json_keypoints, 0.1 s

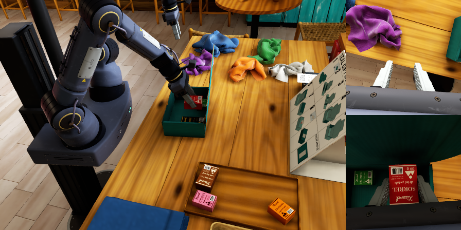R 455 43 134, 49 0 -87, 2 -100 1, 49. L 353 435 240, 18 0 -98, 0 -100 0, 40. Base. Camera 553 -869 808, -16 76 -63, 99 13 -9
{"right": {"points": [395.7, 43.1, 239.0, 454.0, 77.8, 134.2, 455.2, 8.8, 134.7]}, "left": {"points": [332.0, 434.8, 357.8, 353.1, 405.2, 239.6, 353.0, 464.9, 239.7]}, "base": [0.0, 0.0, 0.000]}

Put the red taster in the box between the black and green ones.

{"right": {"points": [403.4, 87.5, 226.0, 463.8, 115.2, 121.6, 462.2, 54.9, 122.1]}, "left": {"points": [332.1, 434.9, 357.6, 353.2, 405.3, 239.4, 353.1, 465.0, 239.5]}, "base": [0.1, 0.0, 0.001]}
